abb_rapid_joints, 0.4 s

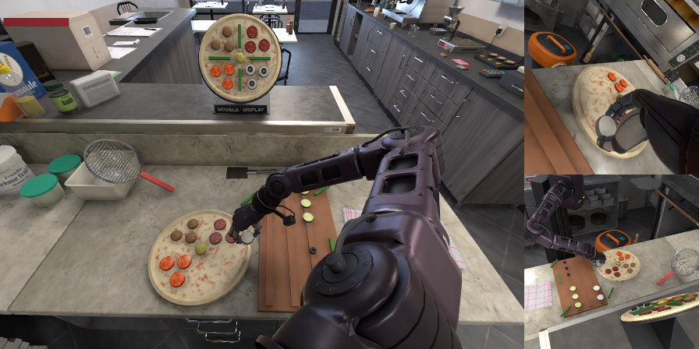R joints 40 85 -74 114 101 -30 -48, 353 -279 67, 0 0 -100, 52 86 0, 31, tips 13 16 104, 20 61 105, 6 60 105, -8 35 47, -18 35 43. Torso joints 856. Base. Head -48 44. Camera 105 -65 631, 48 -53 -70, -75 -67 0
MoveAbsJ [39.9,84.8,-74.1,113.8,101.0,-30.4,-47.8], vmax, fine, tool0;
g_MoveTo 31.5;
Set_thumb [12.6,16.5,104.5];
Set_index [20.0,60.8,105.5];
Set_middle [5.6,60.3,105.1];
Set_ring [-8.2,35.1,47.2];
Set_little [-18.4,35.0,42.6];
Set_torso [856.1];
Set_base [0.0,0.0,0.0];
Set_head [-48.3,44.4];

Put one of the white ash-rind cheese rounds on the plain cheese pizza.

MoveAbsJ [46.2,75.4,-82.2,117.9,82.6,-31.2,-31.4], vmax, fine, tool0;
g_MoveTo 16.8;
Set_thumb [13.5,28.6,102.4];
Set_index [19.2,54.4,104.3];
Set_middle [5.5,54.1,103.2];
Set_ring [-8.3,35.3,47.1];
Set_little [-18.1,35.1,42.4];
